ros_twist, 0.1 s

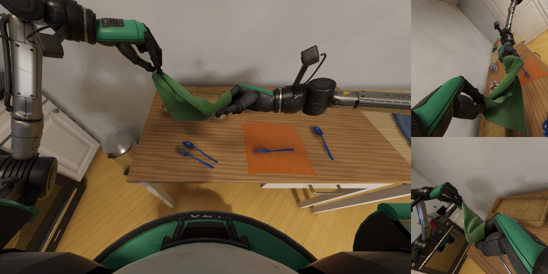R 365 -36 1119, -38 87 -32, 93 36 -11, 0, tips 13 42 124, 24 50 126, 3 44 124, -10 43 56, -22 42 51. L 471 135 1179, 26 -31 -91, -29 88 -38, 0, tips 17 -39 125, 24 -50 126, 8 -47 125, -10 -43 56, -22 -42 51. Base. Head 0 52. Camera 95 0 1377, 58 0 -82, 0 -100 0

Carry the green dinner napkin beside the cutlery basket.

right_twist: {linear: {x: -0.012, y: -0.011, z: 0.002}, angular: {x: -0.45, y: -0.28, z: 0.09}}
right_gripper: {position: 0.000}
right_thumb: {thumb_x: 0.000, thumb_y: 0.000, thumb_z: 0.000}
right_index: {index_x: 0.000, index_y: 0.000, index_z: 0.000}
right_middle: {middle_x: 0.000, middle_y: 0.000, middle_z: 0.000}
right_ring: {ring_x: 0.000, ring_y: 0.000, ring_z: 0.000}
right_little: {little_x: 0.000, little_y: 0.000, little_z: 0.000}
left_twist: {linear: {x: -0.026, y: 0.005, z: -0.068}, angular: {x: 0.14, y: 0.02, z: -0.10}}
left_gripper: {position: 0.000}
left_thumb: {thumb_x: 0.000, thumb_y: 0.000, thumb_z: 0.000}
left_index: {index_x: 0.000, index_y: 0.000, index_z: 0.000}
left_middle: {middle_x: 0.000, middle_y: 0.000, middle_z: 0.000}
left_ring: {ring_x: 0.000, ring_y: 0.000, ring_z: 0.000}
left_little: {little_x: 0.000, little_y: 0.000, little_z: 0.000}
cmd_vel: {linear: {x: 0.000, y: 0.000}, angular: {z: 0.00}}
head: {pan: 0.00, tilt: 0.00}
